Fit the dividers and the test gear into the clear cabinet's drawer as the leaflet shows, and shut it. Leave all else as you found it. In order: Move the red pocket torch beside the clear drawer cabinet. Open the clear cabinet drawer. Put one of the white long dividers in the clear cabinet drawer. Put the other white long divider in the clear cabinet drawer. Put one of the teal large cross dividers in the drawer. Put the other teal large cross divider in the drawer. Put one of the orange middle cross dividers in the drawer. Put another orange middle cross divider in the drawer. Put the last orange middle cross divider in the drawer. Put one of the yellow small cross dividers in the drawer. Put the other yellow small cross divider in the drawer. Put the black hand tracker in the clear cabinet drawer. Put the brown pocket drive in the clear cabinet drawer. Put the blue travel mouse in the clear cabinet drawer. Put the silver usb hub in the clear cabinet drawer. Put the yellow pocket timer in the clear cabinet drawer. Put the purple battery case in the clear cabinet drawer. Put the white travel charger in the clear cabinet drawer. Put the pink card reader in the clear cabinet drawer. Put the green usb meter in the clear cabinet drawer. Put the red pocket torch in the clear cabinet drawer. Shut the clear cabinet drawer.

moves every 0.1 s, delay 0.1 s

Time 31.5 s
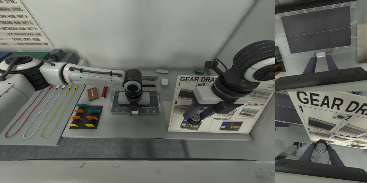C552 R559593288500600502600500500056e628532262 L495621304501600500600499498036e422544301 E500552

L500499473
L500499473
L500499474e503499501
L500500475
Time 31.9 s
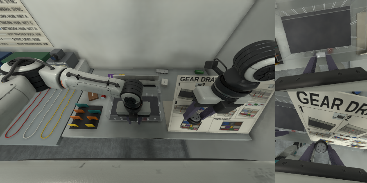C552 R559593288500600502600500500056e628532262 L495621293501600500600499498036e422545301 E500552

L500500481
L500500488
L500499492
L500499492
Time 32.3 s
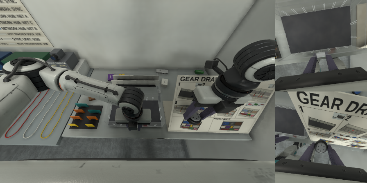C552 R559592288500600502600500500056e628532262 L495621286501600500600499498036e423545301 E500552

L500499492
L500499492
hold
hold
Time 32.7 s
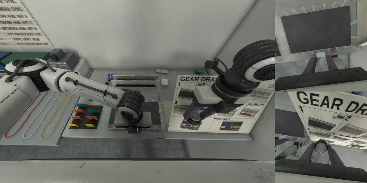C552 R559592288500600502600500500056e628532262 L495621283501600500600499498036e423545301 E500552

hold
hold
L501499499
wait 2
L501499497
L500499496
L501499496
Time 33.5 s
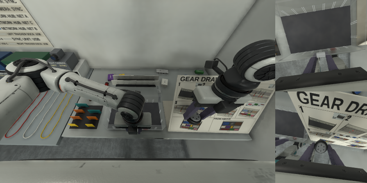C552 R559593288500600502600500500056e628532262 L495621282501600499600499498036e424546301 E500552

L501499496
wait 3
L501499498
L501499497
L501499496
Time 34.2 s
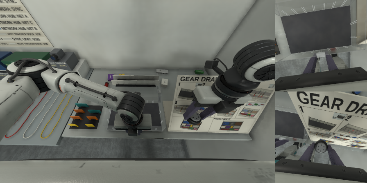C552 R559593288500600502600500500056e628532262 L495621281501600499600499498036e424546301 E500552

L501499495
hold
hold
L501499496499500500514
L501499498
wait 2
L500499500500500500500
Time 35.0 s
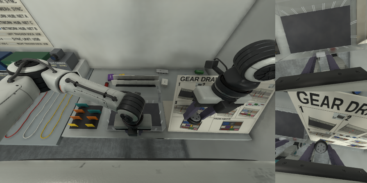C552 R559593288500600502600500500056e628532262 L495621281501600499600499498042e424546301 E500552

L499500501
hold
hold
hold
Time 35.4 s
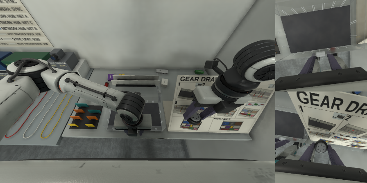C552 R559593288500600502600500500056e628532262 L495621280501600499600499498050e424546301 E500552

hold
hold
L500501500
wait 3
L500488499
L500477499
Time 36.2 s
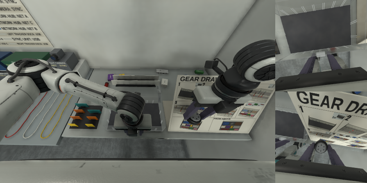C552 R559593288500600502600500500056e628532262 L495621280501600499600499498050e424546301 E500552

L499473501
L499474504500501500500
L499474508500506500500
L499474511500512500500
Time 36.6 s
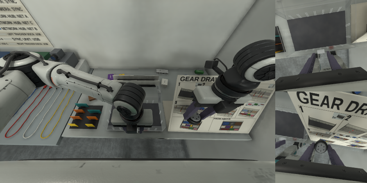C552 R559593288500600502600500500056e628532262 L495610281501600499600499497050e423540302 E500552

L499474514500514501500
L499474516500514501500
L499476517500514500500e495485499
Re500502500 L498480518500515500496
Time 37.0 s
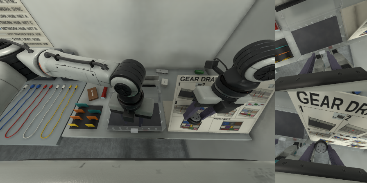C552 R559593288500600502600500500056e628532262 L495598287501600499597499477050e422533302 E500552

L498486520500515500500e496492498
L499491523500516500500
L499494525500516500500
L498497525500516500496
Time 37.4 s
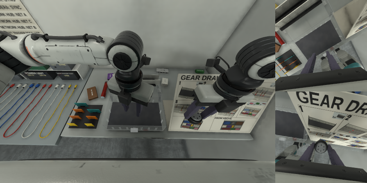C552 R559591288500600502600500500056e628531262 L494589296501600499589499455046e419528301 E500552

L498499525501516500500
L499499526501516500496
L499499526500516500500
L500498526500517500496
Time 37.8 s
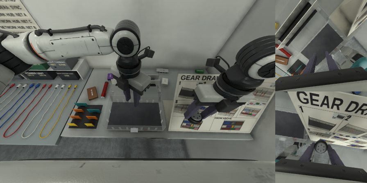C552 R559591288500600502600500500056e628532262 L494589307500600498576499435038e419529301 E500552

L500498526501517500500e504496501
L499498527501516500496
L499498527501516500500
L500498527501516500496
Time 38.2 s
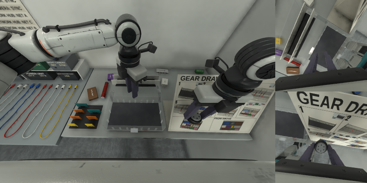C552 R559592288500600502600500500056e628532262 L494589319500600498557498418030e420529301 E500552

L499498526501516500500
L499498526501516500500
L499498526501517500500
L499498526501517500500
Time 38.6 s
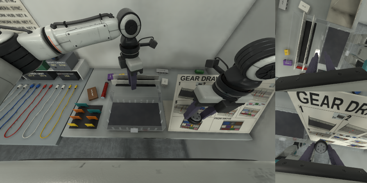C552 R559592288500600502600500500056e628532262 L494588330500600498535499406026e424529302 E500552

L499499524500516500500
L498500522500515500503
L499502518501511500500
L500504514501507500500
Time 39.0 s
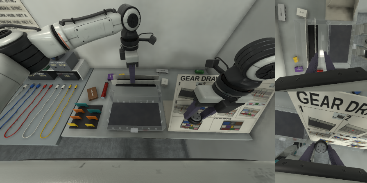C552 R559592288500600502600500500056e628532262 L493587341499600498510498401026e428529303 E500552

L500505511501505500500
L500506509501504500503
L500506508501504500495
L500506507500504500500e503499500
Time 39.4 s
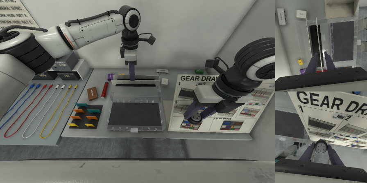C552 R559592288500600502600500500056e628532262 L494589346499600499501499400029e431530303 E500552

L500504504
hold
hold
hold
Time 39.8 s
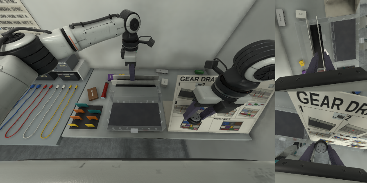C552 R559593288500600502600500500056e628532262 L494592348499600499498499400024e432531303 E500552

hold
hold
L500505500
L500511499
L499513498
